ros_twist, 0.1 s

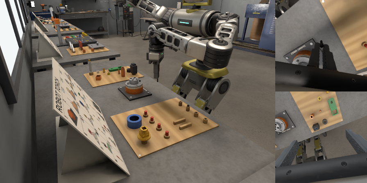R 367 -292 1141, 0 0 -100, -17 -99 0, 110. L 356 117 906, -1 0 -100, 71 71 0, 9. Base. Camera 814 836 1236, -40 -81 -44, -89 45 -2

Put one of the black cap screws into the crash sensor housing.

right_twist: {linear: {x: 0.000, y: 0.000, z: 0.000}, angular: {x: 0.00, y: 0.00, z: 0.00}}
right_gripper: {position: 0.110}
left_twist: {linear: {x: 0.113, y: -0.256, z: 0.024}, angular: {x: -0.02, y: -0.05, z: -0.51}}
left_gripper: {position: 0.000}
cmd_vel: {linear: {x: 0.000, y: 0.000}, angular: {z: 0.00}}
